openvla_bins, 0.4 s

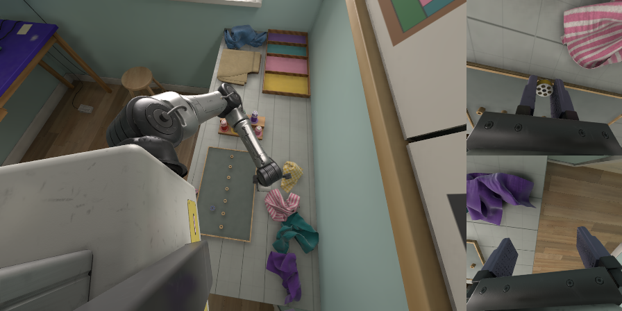R 194 562 496, 0 36 93, 20 91 -35, 94. L 134 132 752, 0 36 93, -6 93 -36, 24. Head 79 69. Camera 814, 0 -36 -93

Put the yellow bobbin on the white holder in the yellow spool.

128 128 128 128 128 128 255 111 78 125 128 128 128 43 128 128
